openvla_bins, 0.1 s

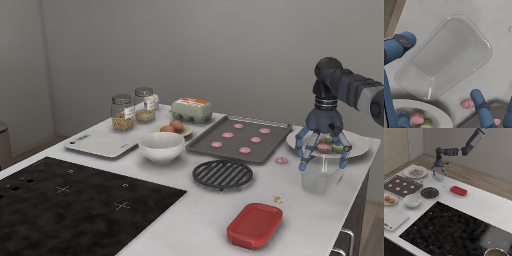R 362 84 1371, 1 94 35, -77 -21 60, 108, tips 0 -62 147, 114 0 129, 0 62 147, -110 0 133. Base. Camera 651, -1 -94 -35

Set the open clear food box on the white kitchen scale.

128 128 128 128 128 128 184 128 128 128 128 128 128 128 128 128 128 128 128 133 128 128
